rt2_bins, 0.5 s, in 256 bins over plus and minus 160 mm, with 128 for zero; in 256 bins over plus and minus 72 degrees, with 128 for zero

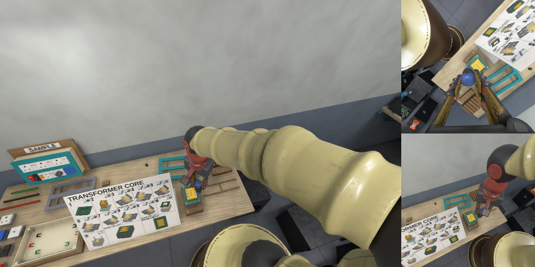R 338 114 1045, 0 0 -100, 65 76 0, 31. Base. Camera 50 175 1687, 64 -15 -75, -22 -97 0

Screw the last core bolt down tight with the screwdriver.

0 128 128 130 128 128 128 206 128 128 128
